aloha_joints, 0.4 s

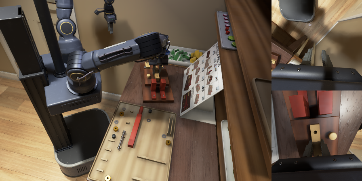R joints 21 56 43 92 -63 65 -20, 510 -146 846, 0 0 -100, -93 37 0, 23. L joints 0 11 -12 119 -23 48 3, 361 299 936, 0 -1 -100, 0 100 -1, 30. Torso joints 504. Base. Camera 1 -945 1601, 30 65 -70, 92 -39 3
[0.000, 0.194, -0.210, 2.074, -0.401, 0.845, 0.058, 0.28, 0.365, 0.972, 0.750, 1.607, -1.097, 1.139, -0.345, 0.21, 0.504, 0.000, 0.000, 0.000]

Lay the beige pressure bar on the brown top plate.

[0.000, 0.194, -0.210, 2.074, -0.401, 0.845, 0.058, 0.28, 0.364, 0.976, 0.743, 1.607, -1.099, 1.131, -0.345, 0.00, 0.504, 0.000, 0.000, 0.000]
